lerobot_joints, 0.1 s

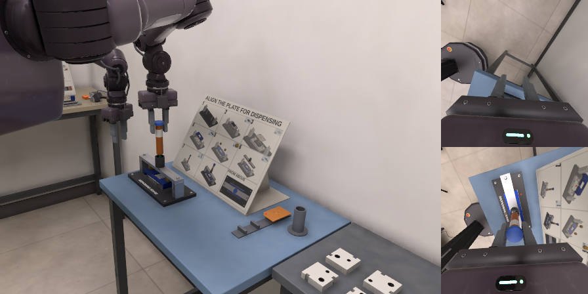R joints 98 3 -116 67 -70 17 99, 555 -13 203, 0 0 -100, 82 -57 0, 30. L joints 88 15 -128 46 -58 24 -144, 626 217 106, 0 -1 -100, 100 -5 0, 35. Torso joints 889. Base. Camera -319 -656 565, 84 41 -36, 45 -89 4
{"right_j1.pos": 98.5, "right_j2.pos": 3.4, "right_j3.pos": -115.8, "right_j4.pos": 66.9, "right_j5.pos": -69.6, "right_j6.pos": 17.1, "right_j7.pos": 99.4, "right_grip.pos": 27, "left_j1.pos": 87.8, "left_j2.pos": 14.8, "left_j3.pos": -128.2, "left_j4.pos": 46.4, "left_j5.pos": -58.1, "left_j6.pos": 24.0, "left_j7.pos": -143.8, "left_grip.pos": 32, "t1.pos": 888.7, "forward.pos": 0.0, "left.pos": 0.0, "turn_left.pos": 0.0}

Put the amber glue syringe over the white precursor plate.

{"right_j1.pos": 98.2, "right_j2.pos": 3.6, "right_j3.pos": -115.7, "right_j4.pos": 66.7, "right_j5.pos": -69.3, "right_j6.pos": 17.4, "right_j7.pos": 99.0, "right_grip.pos": 0, "left_j1.pos": 87.8, "left_j2.pos": 14.8, "left_j3.pos": -128.3, "left_j4.pos": 46.4, "left_j5.pos": -58.1, "left_j6.pos": 24.0, "left_j7.pos": -143.8, "left_grip.pos": 32, "t1.pos": 888.7, "forward.pos": 0.0, "left.pos": -0.1, "turn_left.pos": 0.0}
